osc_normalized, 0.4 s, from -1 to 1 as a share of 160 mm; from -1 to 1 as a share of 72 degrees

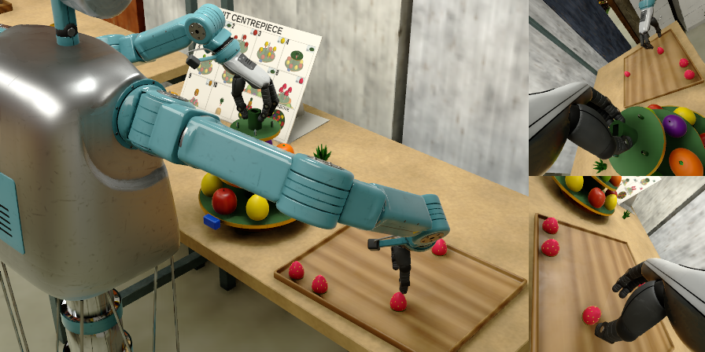R 369 -507 948, 0 -1 -100, 74 67 0, 56, tips 15 11 124, 21 82 125, 4 82 125. L 439 -57 1115, 2 0 -100, -46 89 -1, 21, tips 15 -28 124, 20 -64 125, 3 -65 125. Base. Camera -697 -1176 1897, 62 60 -51, 69 -73 -2

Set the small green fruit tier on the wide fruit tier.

[0.000, 0.000, 0.000, 0.000, 0.000, 0.000, -0.17, 0.000, 0.000, 0.000, 0.000, 0.000, 0.000, 0.000, 0.000, 0.000, -0.001, 0.002, -0.123, -0.005, 0.006, -0.001, 0.87, 0.000, 0.000, 0.000, 0.000, 0.000, 0.000, 0.000, 0.000, 0.000, 0.000, 0.000, 0.000]
